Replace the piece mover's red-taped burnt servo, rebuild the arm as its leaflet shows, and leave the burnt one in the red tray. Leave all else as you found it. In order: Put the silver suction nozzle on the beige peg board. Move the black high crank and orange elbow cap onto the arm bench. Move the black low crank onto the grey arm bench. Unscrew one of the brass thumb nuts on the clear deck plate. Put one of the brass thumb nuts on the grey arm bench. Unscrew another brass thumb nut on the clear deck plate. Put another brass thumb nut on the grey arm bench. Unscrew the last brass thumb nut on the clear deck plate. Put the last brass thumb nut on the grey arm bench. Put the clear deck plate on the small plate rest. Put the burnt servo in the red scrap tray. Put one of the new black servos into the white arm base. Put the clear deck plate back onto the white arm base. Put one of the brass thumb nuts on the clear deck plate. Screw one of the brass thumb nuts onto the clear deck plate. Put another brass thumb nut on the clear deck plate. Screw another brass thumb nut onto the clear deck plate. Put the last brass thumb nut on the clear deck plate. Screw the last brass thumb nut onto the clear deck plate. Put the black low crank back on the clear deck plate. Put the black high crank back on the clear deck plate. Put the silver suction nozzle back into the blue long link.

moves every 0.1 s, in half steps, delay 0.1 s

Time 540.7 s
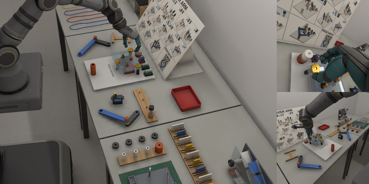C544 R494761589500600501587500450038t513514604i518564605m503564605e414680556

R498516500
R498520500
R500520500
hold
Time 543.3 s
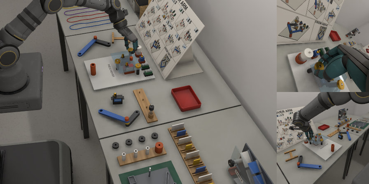C544 R494765590500600500573500432019t512523604i518555606m503553605e417686561

R500498498500452500500t502513497
R500498498500426500500
R500498498500408500500i499491497
R500498498500396500500t502514496
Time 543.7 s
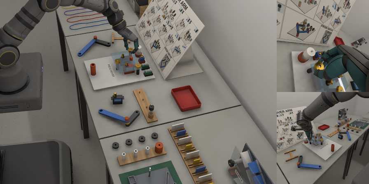C544 R494765590500600500591500458019t513523604i518555605m503553604e414680556

R498500498500392500500t502516495i499489497m501496499
R498500498500390502500t502517495
R498500498500390502500
R500502498500390502500i500488496m500495498
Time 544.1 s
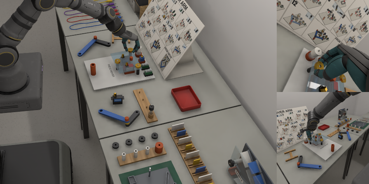C544 R494765590500600499600500507018t513524604i518555605m504553605e414675549

R500502500502390500500t501515495e566532356
R500500500502390500500
R500498500504390500500
R502496498504390500500
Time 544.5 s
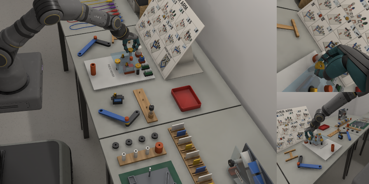C544 R493765590500600498575502566018t512524604i519555605m503553605e425681525

R502496498504390502500
R502496498504390502500
R502496498504390502500
R500498496504390502500
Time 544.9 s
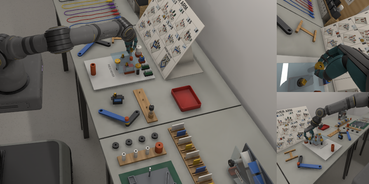C544 R494765590500600498534502594018t512524604i519555605m503553605e432696513

R500498496504398502500t503516496
R498500496502412502500
R498500498502436502500
hold
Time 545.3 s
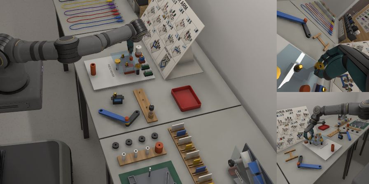C544 R494765590500600500482500598018t513524604i519555605m503553605e437710518

R498500498
R498500498500494500500t502511497i498491498m501497499
Rm501496499
Rt502513496i498489497
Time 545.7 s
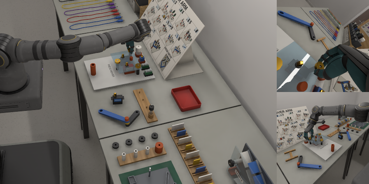C544 R494765589500600500471500596018t513524604i518555605m503553605e438713523

Rt502515495i499488496m501495498
Rt501508498i500494498m500497499
Rt501500500i501500500m499500500
Rt500499500i500501500m500501500
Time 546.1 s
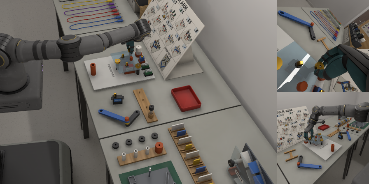C544 R494765589500600500470500596020t513523604i518556606m503554605e438713523

Rt500498500i500502500m500502500
Rt500498500i500502500m501503500
Rt501497500i500503500m500503500
Rt500493500i500507500m500510500
Rm500508500
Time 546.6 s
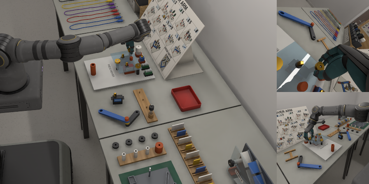C544 R493765589500600500471500596025t513521604i518559606m503557605e438713523

Ri500504500
Rt500498500
hold
hold
R500494500
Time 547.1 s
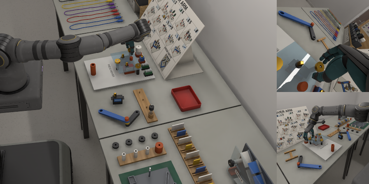C544 R493765589500600500471500596037t513514604i518564606m503565605e438713523

R500486500
R500480500500508500500
R500478500500524500500
R500482500500552500500e488468444
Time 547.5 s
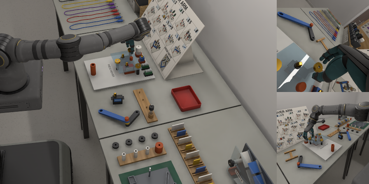C544 R493763590500600500472500596038t513514604i518564606m503565605e438713523

R500488500500582500500
R500494500500604500500
R500496500502618500500
R498500500502622500500
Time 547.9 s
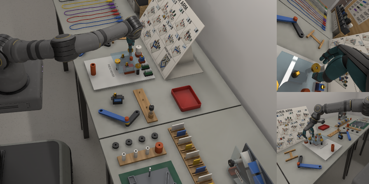C544 R494761590500600499513501599038t513514604i518564606m503565605e436706514

R498502498502624500500
R498504498502624500500
R500500496502626498500
R504492496502626498500e418408656
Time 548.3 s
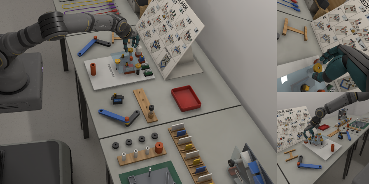C544 R493763590498600498576503565038t513514604i518564606m503565605e424681524

R506486496502628496500
R508482498502628494500
R508486498500628494500e470504604
R506490500498628494500
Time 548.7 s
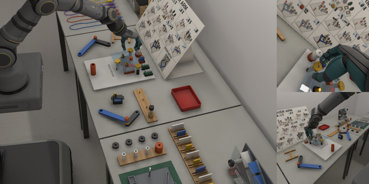C544 R493762589498600500599502513038t513514604i518564606m503565605e416674541

R504496500498628496500
R500498500498616498500
R498500500498596500500
R496504500498566500500
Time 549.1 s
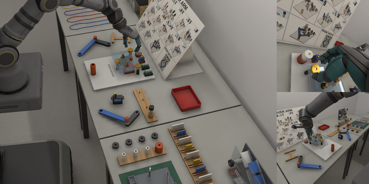C544 R494761589500600501584500445038t513514604i518564606m503565605e416681555

R496512502498538500500
R498516502
R500520500
R500518498
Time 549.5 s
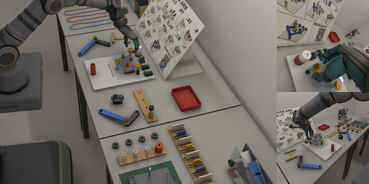C544 R494763590500600500573500432038t513514604i518564606m503565605e418684558

hold
hold
hold
hold
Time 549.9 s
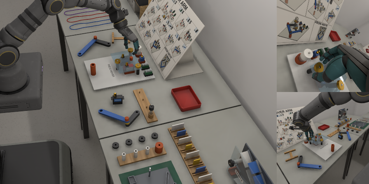C544 R494765590500600500573500432038t513514604i518564606m503565605e418686559

Rt500503500i500496500m500497500
Rt500506500i500494500m500495500
Ri500494500m500495500
Rt500505500i500494500m500495500
Rt500504500i500494500m500495500
Rt500504500i500494500m500495500
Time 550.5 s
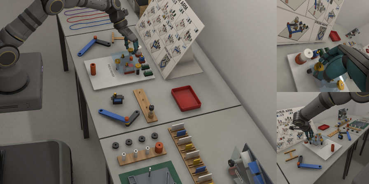C544 R494765590500600500573500432027t513520605i518558606m503559605e418686559

Rt500499500i500493500m500495500
Ri500499500m500495500
Rm500495500
Rm500494500
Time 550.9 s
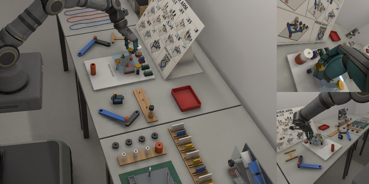C544 R494765590500600500573500432022t513519605i518553606m503554605e418686559

Rt500503500i499495499m500499500
Rt500509498i499492498m500498498
Rt501514497i499489497m500497498
hold
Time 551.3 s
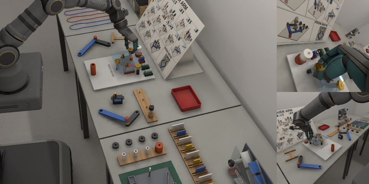C544 R494765589500600500573500432020t513520605i518553606m503551605e418686559

hold
R500498500500484500500
R500498500500466500500
R500500500500438500500
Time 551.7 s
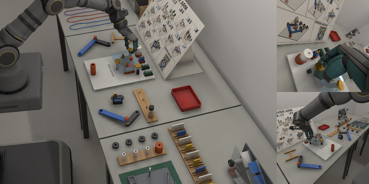C544 R494765590500600500575500434019t512521604i518553606m503551605e418684558

R500500500500416500500
R500500500500400500500
R500500502500394502500t501513496i500489496m501496498
R500498502500390502500t501515496i500488496
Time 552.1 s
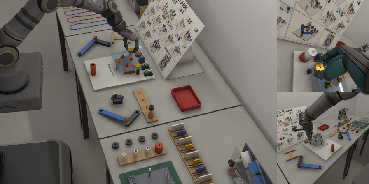C544 R494765590500600500594499465019t512521604i517553606m503551605e416679554

R498498502500390502500t502517496i499487496m501495498e516480416
R498500500502390500500i499488496m500495498
R498500500502390500500t503515496i499489496
R498502500502390500500t503516495i499487495
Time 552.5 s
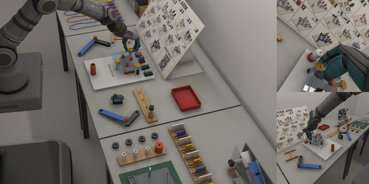C544 R494765590499600499596501529018t511521604i518553606m504552605e419675538

R498500502502390500500
R498498500502390500500
R500496500504390500500
R500496498504390502500
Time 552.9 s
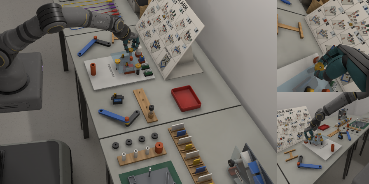C544 R494765590500600498564501576018t511521604i517552605m503551605e429689517

R500496498504390502500
R498498498502390502500
R496500498502392502500
R496502498502406502500
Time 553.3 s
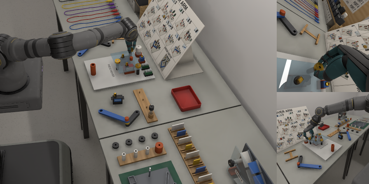C544 R494764590500600499520501598018t512521604i517552605m503551605e435703513

R496502498502424502500
R496500498502450500500
hold
Rt503514497i500489497m500497499
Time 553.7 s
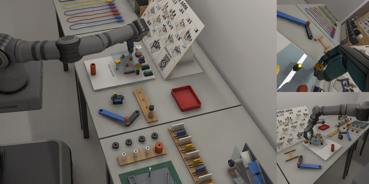C544 R493765590500600500476500597018t512521604i517552605m503551605e438713522

Rt503512498i500491498
Rt503513497i500490497
Rt503515496i500489496
Rt502512497i500491497
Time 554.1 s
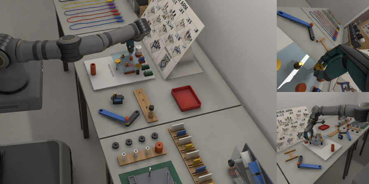C544 R493765590500600500471500596019t512520604i518552606m503551605e438713523

Rt501504499i500497499m500499499
Rt500499500i499501500m500501500
Rt500499500i499502500m500502500
Rt501498500i499502500m500502500
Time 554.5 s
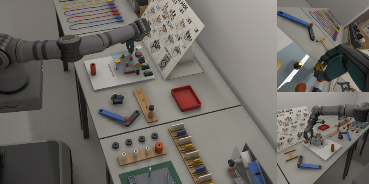C544 R493765590500600500471500596020t512519604i518553606m503551605e438713523

Rt501498500i500503500m500503500
Rt501495500i500507500m500507500
Rt501493500i500510500m500511500
R500500500t500496500
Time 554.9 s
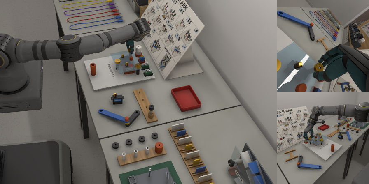C544 R493765590500600500471500596026t512517604i518556606m503555605e438713523

Rt500499500
Rt500502500i500501499
hold
R500498498t500501500
R502490498m501500500
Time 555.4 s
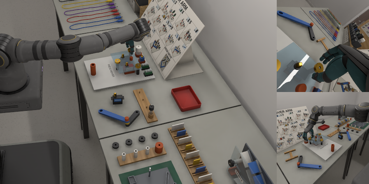C544 R493765590500600500471500596037t513514604i517564605m503564605e438713523

R502482498500502500500
R502478498500516500500e498492484
R502480498500536500500
R502486498500566500500
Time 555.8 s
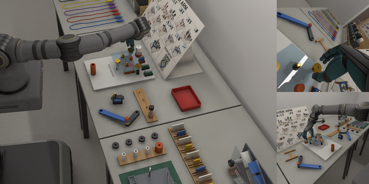C544 R494762590500600500474500597037t513514604i517564605m504564605e438713523

R502488498500592500500
R500494500500612500500e464408438
R498498500502622500500
R498502500502624500500
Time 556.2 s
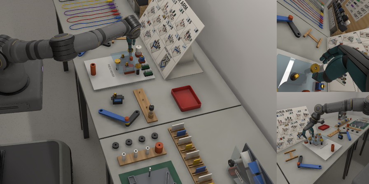C544 R494761590500600499521501598037t513514604i517564605m504564605e435704513

R498504500502624500500
R498502498502624500500
R502496496502626498500
R504490496502628498500
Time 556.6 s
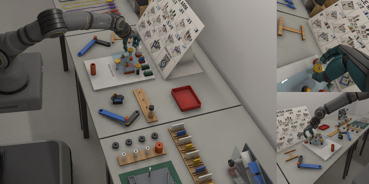C544 R493763591498600498576502565037t513514604i517564605m504564605e426684520

R506484496502628496500e440458634
R506484498502628494500
R506488498500628494500
R504494500498628496500
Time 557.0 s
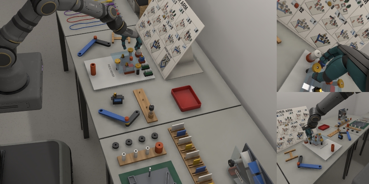C544 R494761590499600501600501496037t513514604i517564605m504564605e416675544

R502496500498624498500
R498498502498606498500
R496500502498582498500
R496510500498552500500
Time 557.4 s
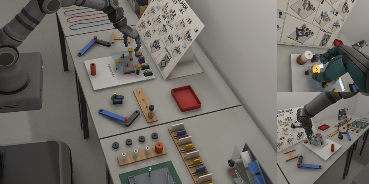C544 R495761590500600501584501445037t513514604i517564605m504564605e417680553

R498516500
R500522498
R500522498
R500516498
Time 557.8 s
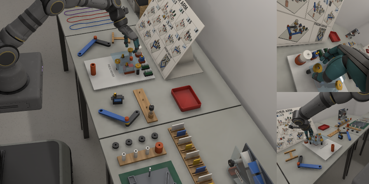C544 R494764590500600500573500432037t513514604i517564605m504564605e419686557

hold
hold
hold
hold
Rt500503500i500498500m500497500
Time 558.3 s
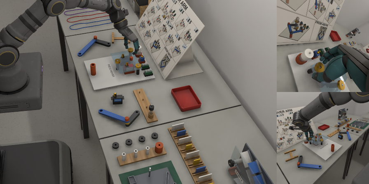C544 R494765590500600500573500432037t513514604i517564605m504564605e419686558

Rt500505500i500496500m500495500
Rt500505500
Rt500505500i500496500m500495500
Rt500504500i500496500m500495500
Rt500504500i500496500m500495500
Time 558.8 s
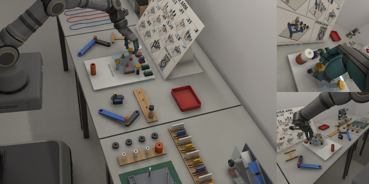C544 R494765590500600500573500432028t513519605i517560605m504559605e419686558

Rt500504500i500496500m500495500
Rt500499500i500496500m500495500
Rt500499500i500496500m499500500
Rt500504499i500499500m500499499
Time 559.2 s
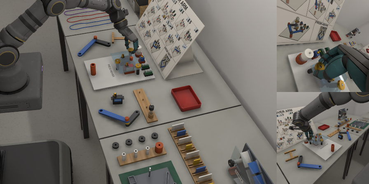C544 R494765590500600500573500432022t513520605i517555605m504554606e419686558

Rt501512497i500497499m500498499
Rt501518495i500494498m500495498
Rt501518495i500491497m500494498
Rt501514496i500493498
